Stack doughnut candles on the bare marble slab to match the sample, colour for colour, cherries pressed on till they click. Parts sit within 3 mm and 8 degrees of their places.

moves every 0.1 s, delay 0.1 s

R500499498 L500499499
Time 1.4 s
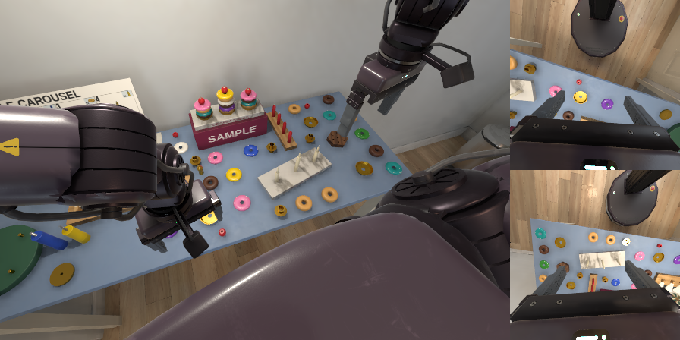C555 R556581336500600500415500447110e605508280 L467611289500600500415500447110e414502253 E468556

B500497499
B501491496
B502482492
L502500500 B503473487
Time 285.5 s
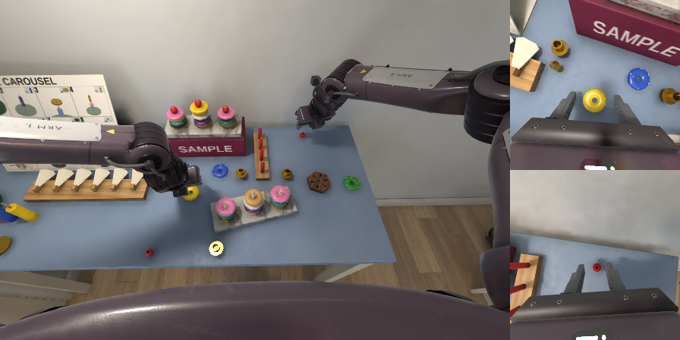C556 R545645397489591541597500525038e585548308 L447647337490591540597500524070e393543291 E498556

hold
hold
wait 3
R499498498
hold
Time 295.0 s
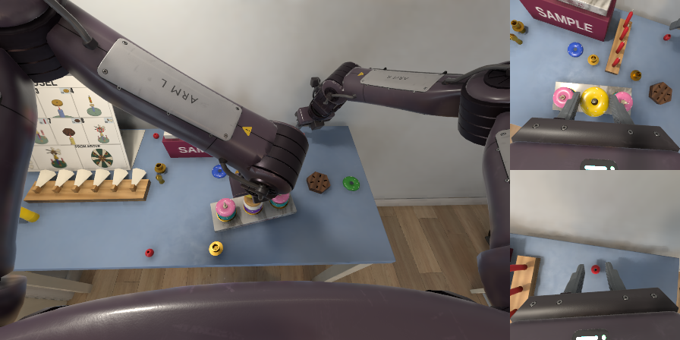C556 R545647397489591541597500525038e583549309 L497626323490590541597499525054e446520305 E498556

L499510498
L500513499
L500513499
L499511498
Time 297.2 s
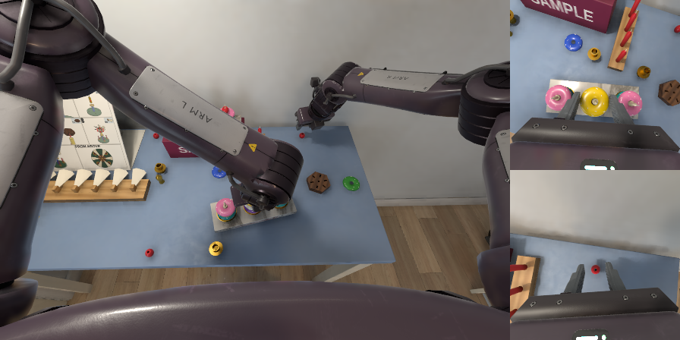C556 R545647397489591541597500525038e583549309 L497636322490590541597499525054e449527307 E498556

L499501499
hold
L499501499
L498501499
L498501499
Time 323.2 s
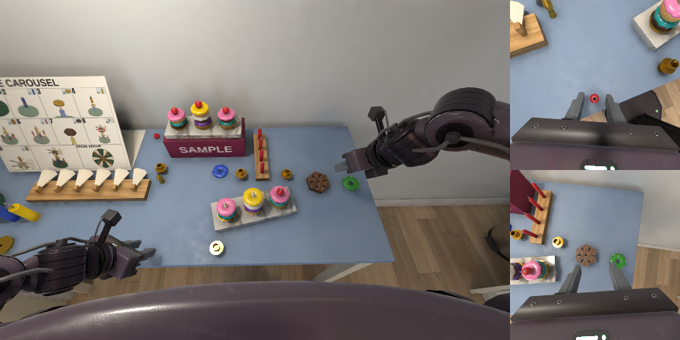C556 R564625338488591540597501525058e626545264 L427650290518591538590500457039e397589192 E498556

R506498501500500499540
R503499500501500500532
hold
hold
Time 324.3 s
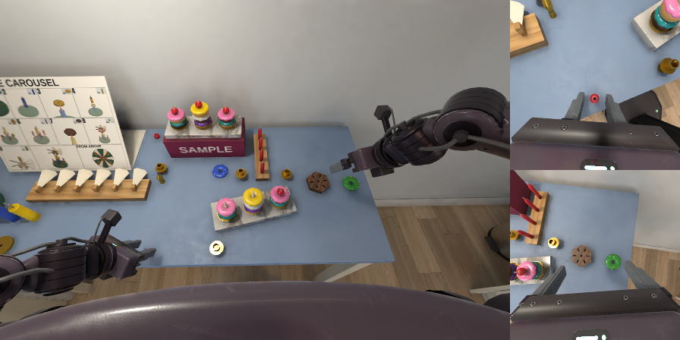C556 R566624339489590541597501525110e627546261 L427650290518591538590500457039e397589192 E498556

hold
hold
L500501499
L500503499
L500506499
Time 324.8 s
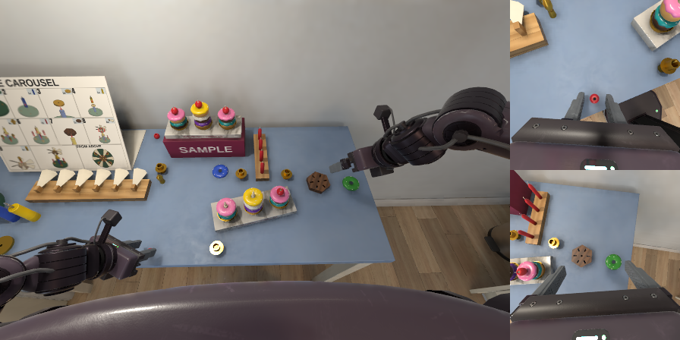C556 R566624339489591541597501525110e627546261 L428650290518591538590500457039e397589192 E498556

L500508499
L500510500501500499500
L501512500
L500512499
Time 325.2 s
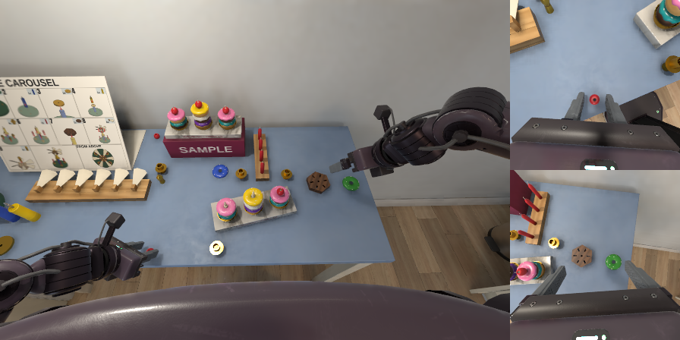C556 R566624339489591541597501525110e627546261 L428654290519590538590500457039e398590191 E498556

L500509499
L500506499
L500503499
hold
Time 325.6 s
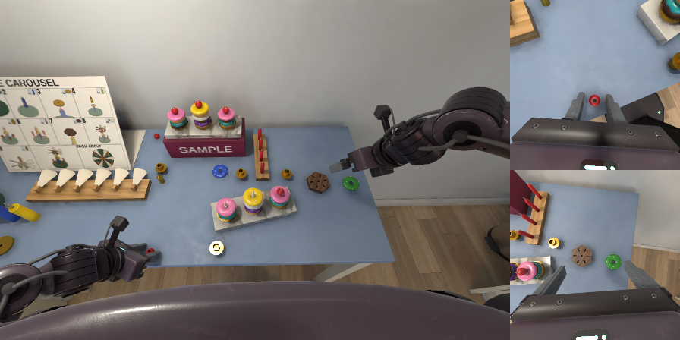C556 R566624339489590541597501525110e627546261 L428658290519590538590500456039e400591190 E498556

hold
hold
L500500499500500500492
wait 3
L500499499500500500492
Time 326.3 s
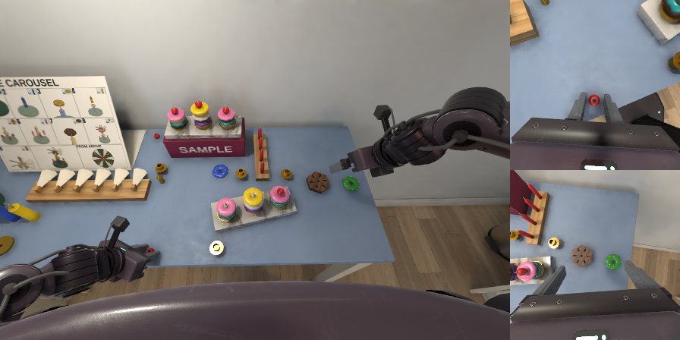C556 R566624339489590541597501525110e627546261 L428658290519591538590500456031e400591190 E498556

hold
L500499499500500500492
hold
L499500500500500500492
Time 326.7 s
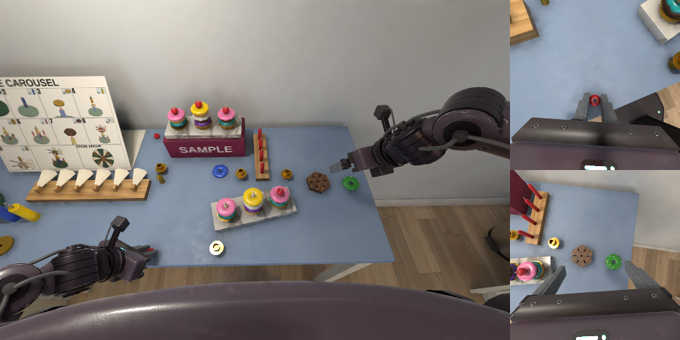C556 R566624339489590541597501525110e627546261 L428658290519591538590500457020e400591190 E498556

hold
L500500499
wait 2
L500498499
L500495499
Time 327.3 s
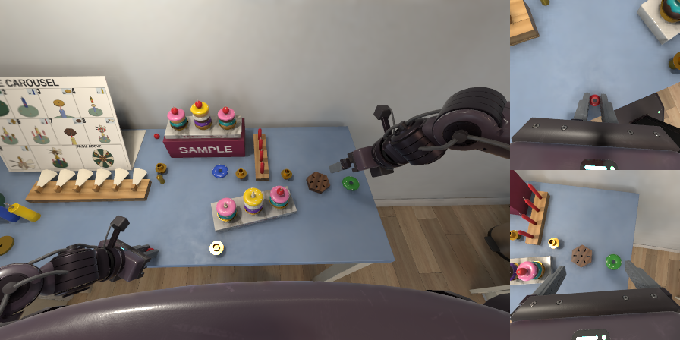C556 R566624339489590541597501525110e627546261 L428658290519591538590500457019e400591190 E498556

L501491500
L503488502
L506485505
L509484509
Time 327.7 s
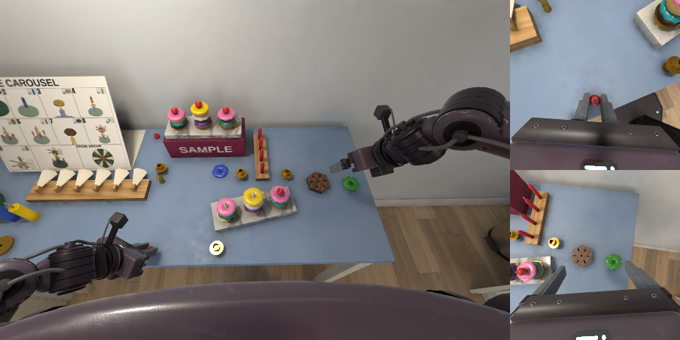C556 R566624339489590541597501525110e627546261 L429654291519591538590500457019e398590191 E498556

L515484512500497500500
L520485515500494500500
L522486518500491500500e478512545
L523488518500489499500e477510554
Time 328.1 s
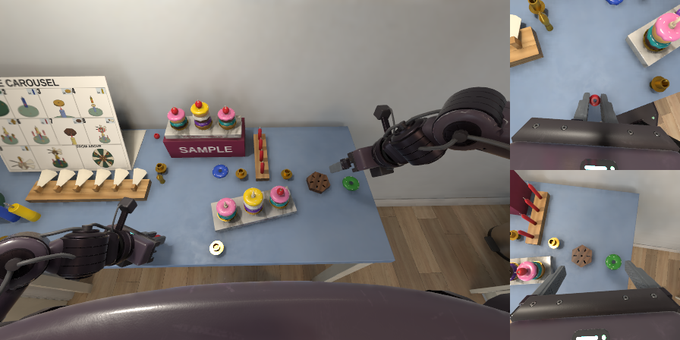C556 R566624339489591541597500525110e627546261 L436647298516591539593500462019e392593202 E498556

L520491515500488500500e481506555
L516492511500489500500e491507550
L515492510500490499500e493503552
L514492509500492499500e489492555
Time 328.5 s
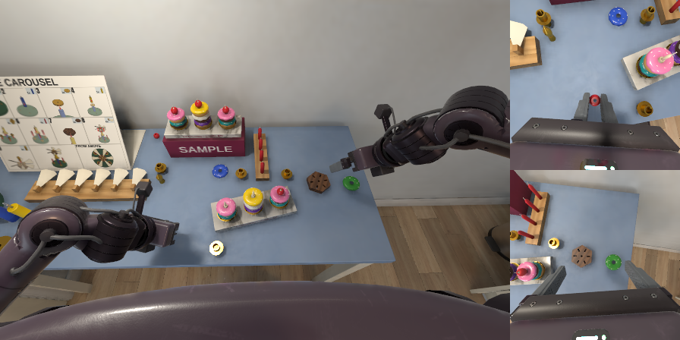C556 R566624339489590541597500525110e627545261 L445643304509590542598500478019e385596224 E498556

L510494506500494500500e486482549
L506496503500495500500e487477541
L507496502500496499500e490476540
Re499496503 L507496502500496499500e493474541
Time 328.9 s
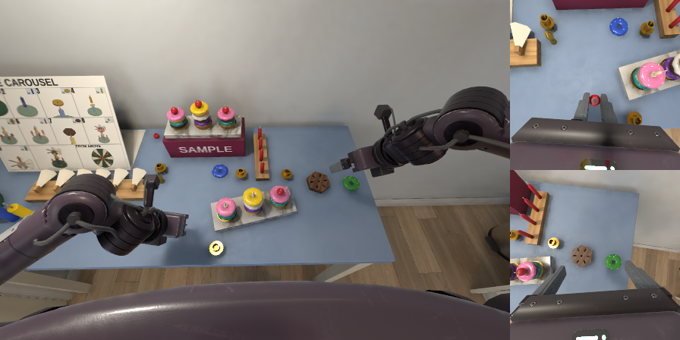C556 R566624338489591541597500525110e627545261 L449640307505590543599500488019e379590245 E498556

L506496502499495499500e497473540
L507495503499495499500e502473539
L506495503500496500500e504472538
L508495503500496500500e508469540
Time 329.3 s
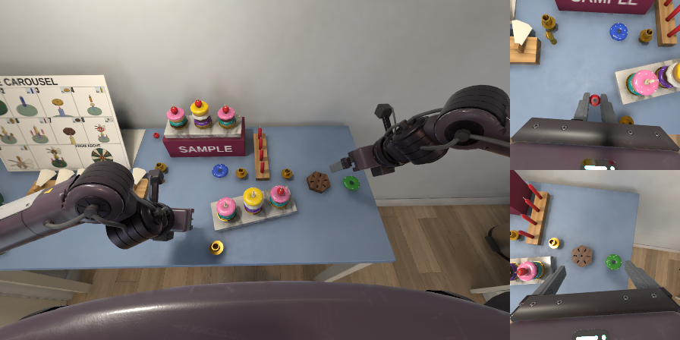C556 R566623338489590541597500525110e627544261 L452638308503590542600499495019e378578262 E498556

L507495502500495500500e512465540
L506494502500495501500e515465539
L506494502499495501500e518469534
L507494503499495500500e520472529
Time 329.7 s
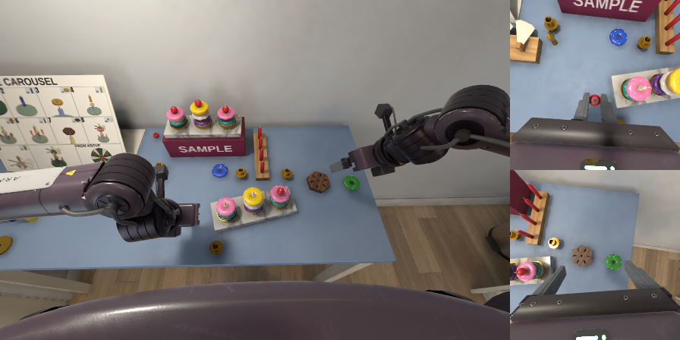C556 R566623338489590541597500525110e627544261 L455636309500590543600500502019e382564279 E498556

L508494503500495500500e520475526
L512491504500493500500e531470532
Re499499503 L520487506500489500500e547459540
L525487507500488501500e555458537
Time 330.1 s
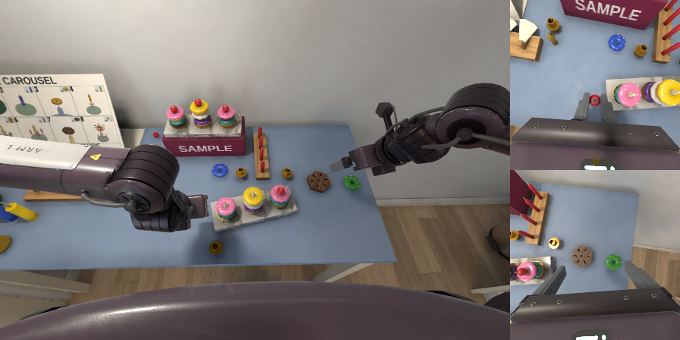C556 R566622338489591541597500525110e627543260 L460632312495591542599499512019e393549292 E498556

L528489508500491501500e553463527
L526495506500494500500e544473517
L524497505e535479510
L519500504e527486506
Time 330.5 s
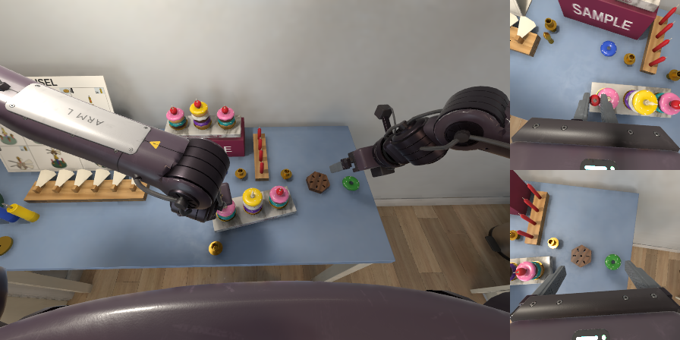C556 R566624338489590541597501525110e626545260 L471630315489590541597500525019e415535305 E498556

L515502503e520492504
L511502503e515494502
L506502502e510494501
L503500501e506495500
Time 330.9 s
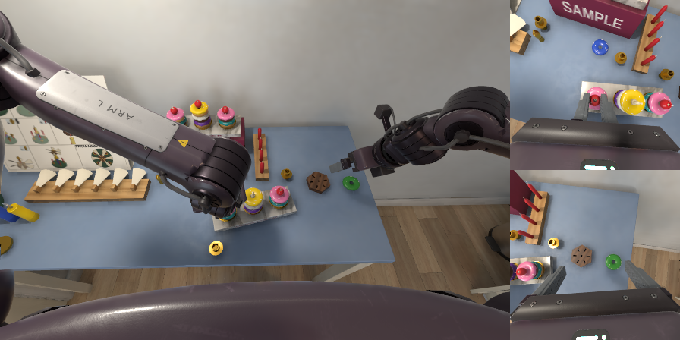C556 R566624338489590541597501525110e627545260 L477631317489591541597500525019e425530307 E498556

hold
hold
hold
hold
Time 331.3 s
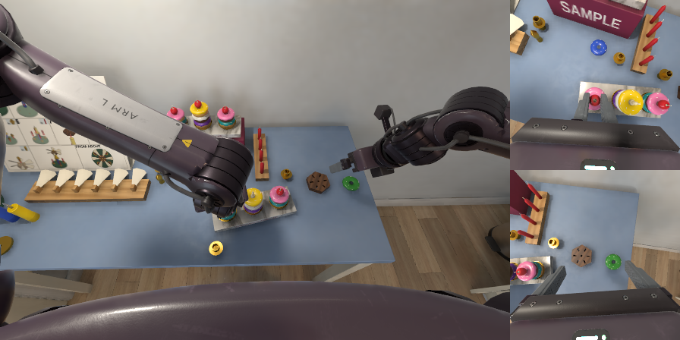C556 R566624338489590541597501525110e627545260 L478631317490591541597500525019e427529307 E498556

hold
hold
hold
L498499499
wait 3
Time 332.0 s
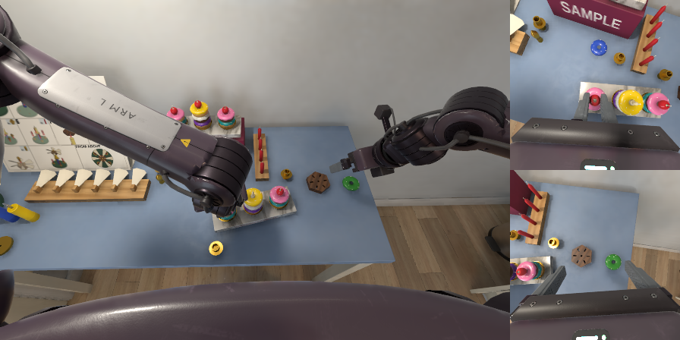C556 R566624338489590541597501525110e627545260 L478631317490591541597500525019e426529307 E498556

L500501499
L500502499e506496500
L500503499e508493499
L500504499e508494499
L500505498
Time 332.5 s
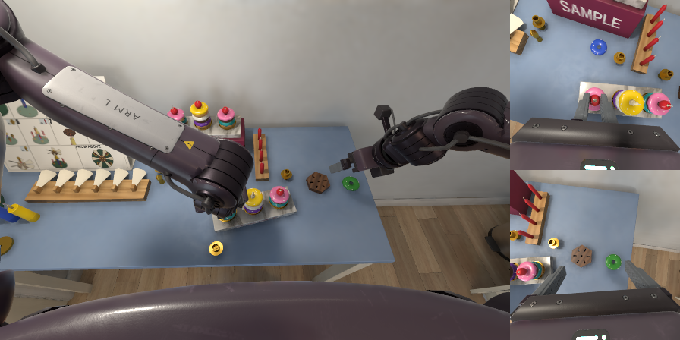C556 R566624338489590541597501525110e627545260 L478632317489590541597500524019e428527306 E498556

L500504498
L499504498
L499503499
hold
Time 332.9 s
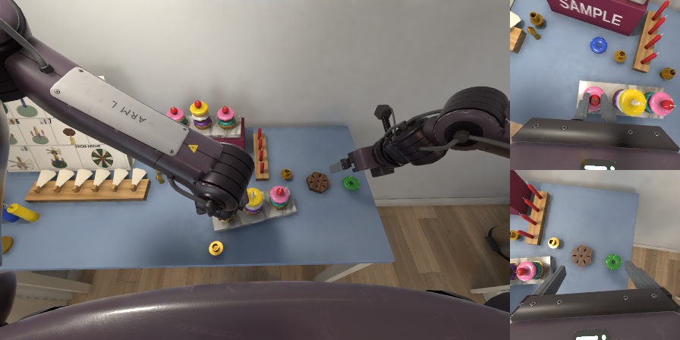C556 R566624338489590541597501525110e627545260 L478634317490591541597500525019e430527307 E498556

hold
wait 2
L499500500
L499501500
L499502499
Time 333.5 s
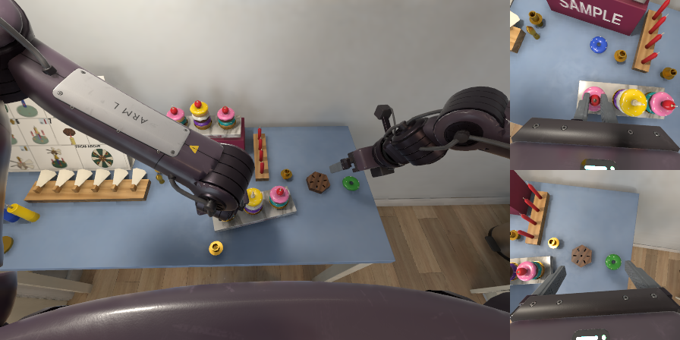C556 R566624338489590541597501525110e627545260 L478635317490591541597500524019e430528307 E498556

L499502499
L499502499
L499502498
L499503498
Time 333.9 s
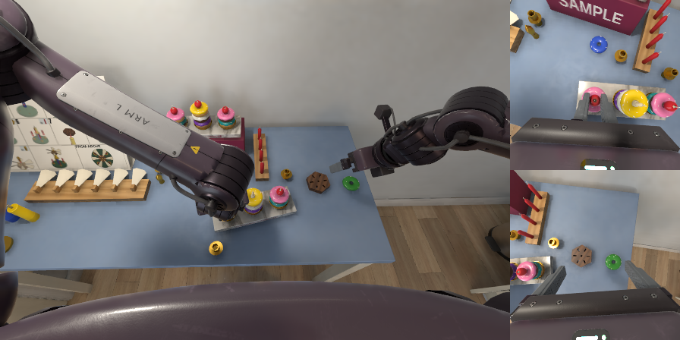C556 R566624338489590541597501525110e627545260 L478636317490591541597500525019e430529307 E498556

L499504498
L499504499
L499504499
L499503499
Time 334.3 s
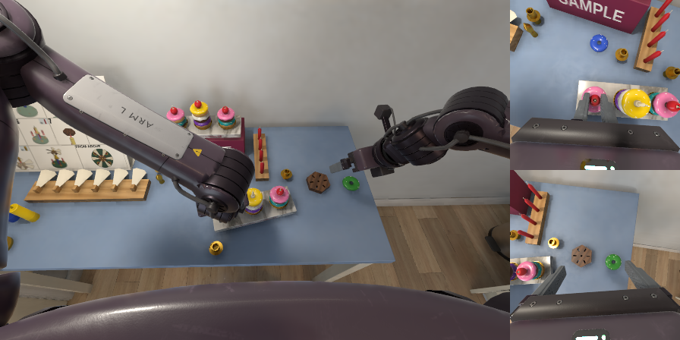C556 R566624338489590541597501525110e627545260 L478638317490591541597500524019e431530308 E498556

L499502499
L499501499
L499501499
L500501499
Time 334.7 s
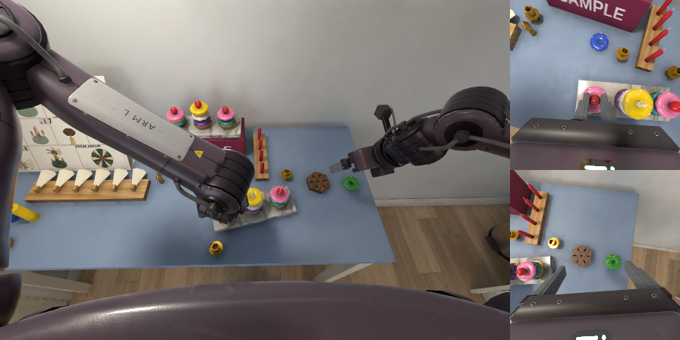C556 R566624338489590541597501525110e627545260 L478639317490591541597500524019e431531308 E498556

L500501499
L499501499
L499501499
hold
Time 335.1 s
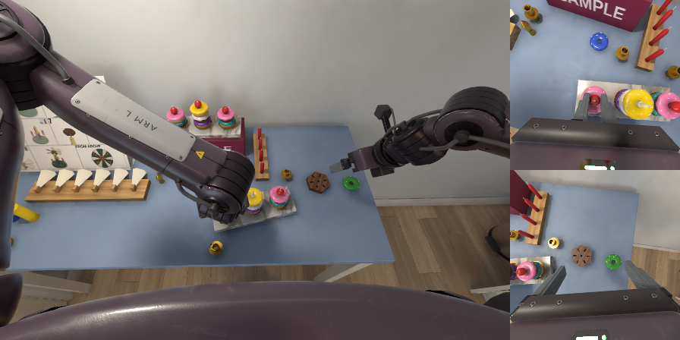C556 R566624338489590541597501525110e627545260 L478639317490590541597500524019e431531308 E498556

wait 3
L500501499
hold
L500502499
hold
hold
L500503499
hold
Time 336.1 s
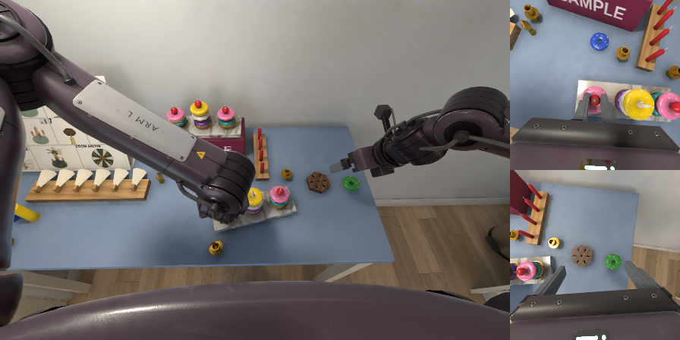C556 R566624338489590541597501525110e627545261 L478640318489590541597500525019e432531309 E498556

L499500499
hold
hold
L500500499
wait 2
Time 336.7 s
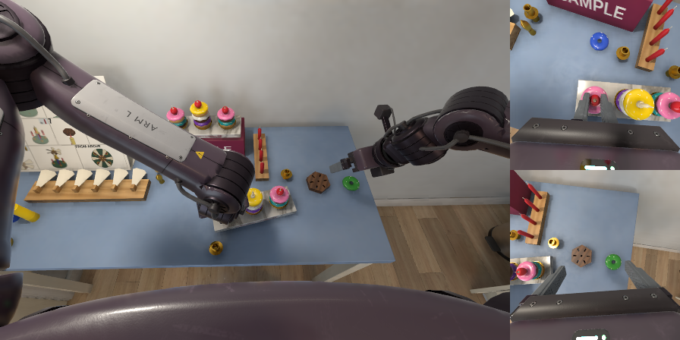C556 R566624338489590541597501525110e627545260 L478640317489591541597500525019e431531308 E498556

hold
L500499499
hold
hold
L500498499
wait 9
L499499499
hold
hold
hold
hold
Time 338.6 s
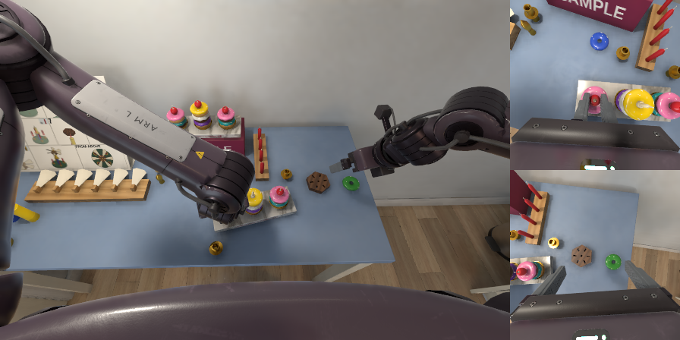C556 R566624338489590541597501525110e627545260 L478640317490591541597500525019e431531308 E498556

hold
hold
hold
L499499499500500500519
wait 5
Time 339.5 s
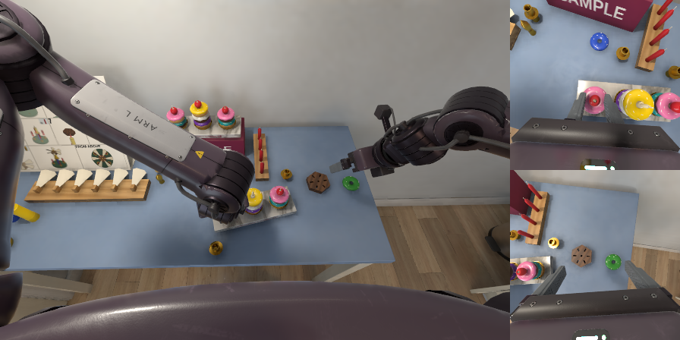C556 R566624338489590541597501525110e627545260 L478640317489591541597500525038e431531308 E498556

hold
L499496498
L499492498
L499487498
L498482498
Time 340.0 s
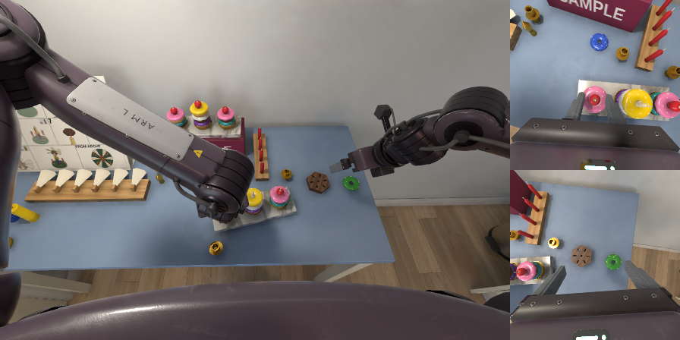C556 R566624338489590541597501525110e627545260 L478638317490591541597500525038e431530308 E498556

L495476499e492480492
L490473502e487475488
L479477508e472481484
L469483514
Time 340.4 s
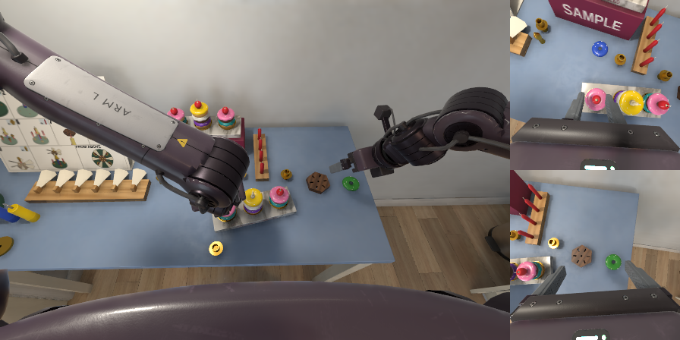C556 R566624338489590541597501525110e627545260 L476629318489590541597500525038e426522304 E498556

L461490520
L459496523500501500500
L459498524
L460498524500502500500
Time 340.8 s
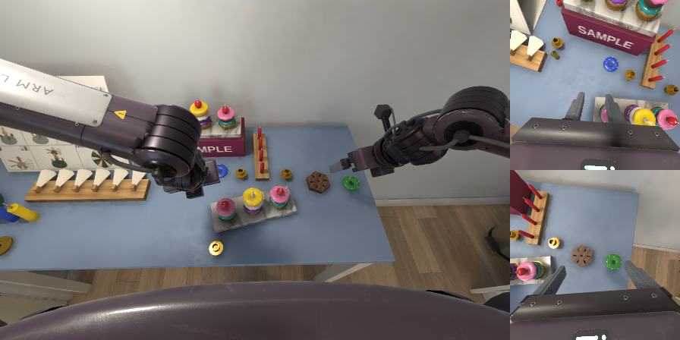C556 R566624338489590541597501525110e627545260 L461623326490591541597500524038e407520295 E498556

L460498523501502500500e455523472
L459498521501502500500e459527472
L459498521500502500500e467525473
L460498524500502500500e476518477
